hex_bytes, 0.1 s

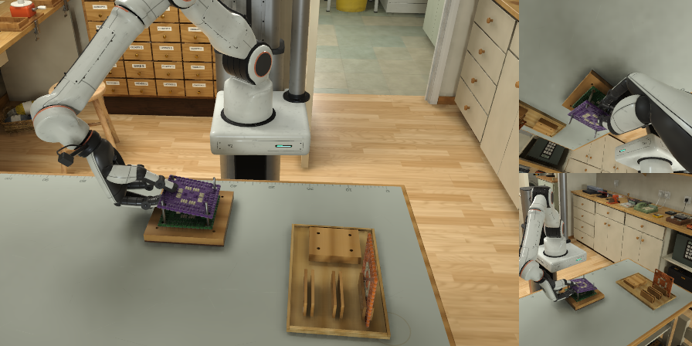R -207 693 946, 98 20 3, -21 98 6, 1, tips 21 55 177, 34 77 178, 9 79 177, -14 61 79, -31 60 72. Base. Camera 772, 0 56 83, 100 -1 0

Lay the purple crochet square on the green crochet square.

8008008007E8802805FFF800800800800800800800800800800800800800800800800800800
